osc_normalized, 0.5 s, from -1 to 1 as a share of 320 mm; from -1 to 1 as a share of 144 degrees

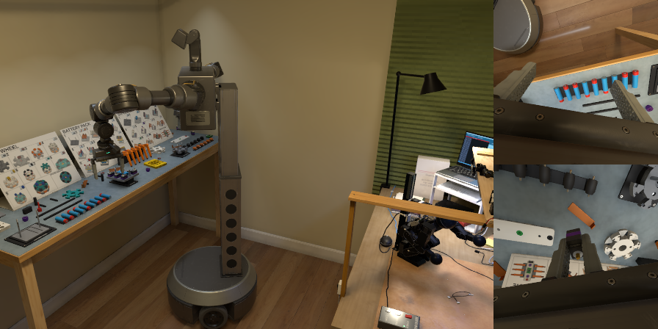R 194 -604 144, 13 2 -99, 8 100 3, 19. L 450 370 203, 0 0 -100, 85 53 0, 110. Base. Camera -3 2101 900, -9 -93 -36, -100 10 0

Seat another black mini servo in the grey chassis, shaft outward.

[0.361, 0.242, 0.000, 0.007, 0.008, 0.386, 1.00, 0.000, 0.000, 0.000, 0.000, 0.000, 0.000, -1.00, 0.000, 0.000, 0.000]
